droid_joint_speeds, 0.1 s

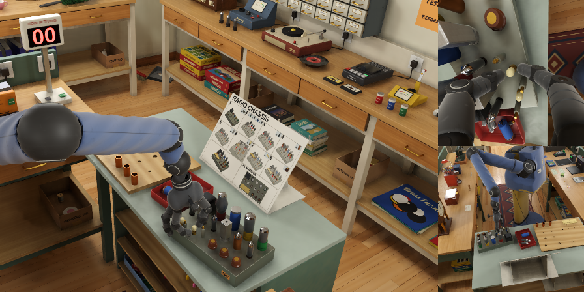R joints 50 140 -78 120 -51 8 -38, 158 -873 80, 12 -19 -98, -45 86 -22, 46, tips 0 -22 177, 15 20 177, -15 72 178. Torso joints 606. Base. Camera -1025 -982 1127, 85 3 -53, 8 -99 6

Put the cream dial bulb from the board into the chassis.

[-0.03, 0.04, -0.07, -0.19, 0.16, 0.54, -1.77, 0.70, 0.000, 0.000, 0.000, 0.000, 0.000, 0.000, 0.000, 0.000, 0.000, -0.022, 0.000, 0.000, 0.00]
